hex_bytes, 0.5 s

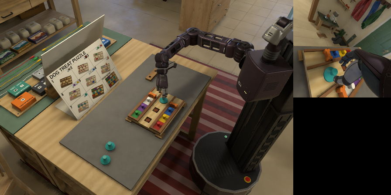R 99 1017 983, 0 100 -7, 3 -7 -100, 38, tips 13 14 104, 20 64 105, 5 65 105, -8 34 53, -18 32 48. Base. Camera 1120, 0 73 68, 100 0 0

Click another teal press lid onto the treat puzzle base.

80A7F47F980080080084E8008008008008008008008008008017F281A80080080085A85A800
